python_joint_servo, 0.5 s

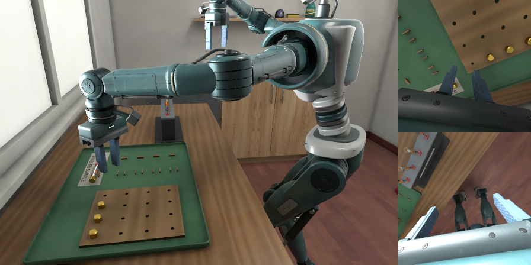R joints 103 10 -68 85 -78 115 -100, 417 -2 331, 0 0 -100, 0 -100 0, 110. L joints 76 89 -82 74 -88 85 -11, 359 631 92, 0 -1 -100, -6 100 -1, 32. Torso joints 377. Base. Camera -187 1048 442, 51 -77 -38, -84 -55 0
right.servo_j([1.802, 0.179, -1.193, 1.479, -1.363, 1.999, -1.752])
right.gripper.move(0.110)
left.servo_j([1.325, 1.552, -1.425, 1.300, -1.542, 1.477, -0.192])
left.gripper.move(0.032)
torso.move(0.377)
base.move(0.000, 0.000, 0.000)

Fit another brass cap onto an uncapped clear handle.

left.servo_j([1.234, 1.538, -1.470, 1.073, -1.471, 1.359, -0.255])
